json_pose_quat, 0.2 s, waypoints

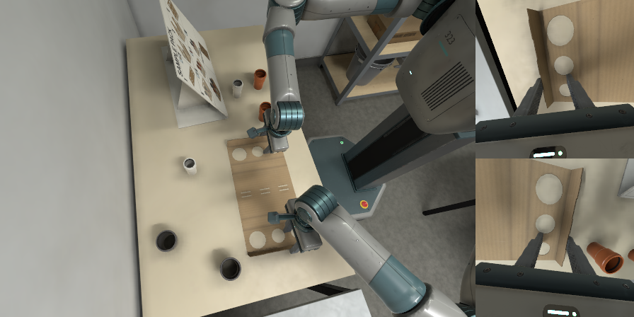R 562 5 21, 1 -21 -98, 4 -98 21, 53. L 549 343 21, 0 21 -98, 4 -98 -21, 53. Camera 765 365 779, -12 -38 -92, -99 15 6
{"right": {"position": [0.562, 0.005, 0.021], "rotation": [0.104, 0.994, 0.019, 0.004], "gripper": 0.053}, "left": {"position": [0.549, 0.343, 0.021], "rotation": [0.106, -0.994, -0.021, -0.002], "gripper": 0.053}}

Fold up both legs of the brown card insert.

{"right": {"position": [0.562, 0.018, 0.024], "rotation": [0.167, 0.986, 0.019, 0.004], "gripper": 0.042}, "left": {"position": [0.550, 0.330, 0.024], "rotation": [0.166, -0.986, -0.020, 0.003], "gripper": 0.041}}
